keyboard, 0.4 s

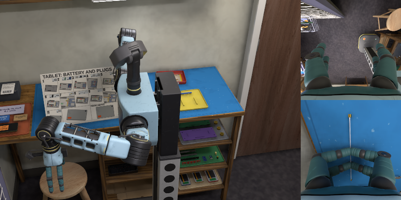R -167 1381 2110, 0 100 0, 21 0 -98, 0, tips 19 -5 108, 19 4 108, -19 4 108, -19 -5 108. L -336 1038 959, 0 100 0, -16 0 99, 112, tips 19 66 131, 19 -66 131, -19 -66 131, -19 66 131. Base. Camera 2227, 0 59 81, 100 -1 0

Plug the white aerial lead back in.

R> s1
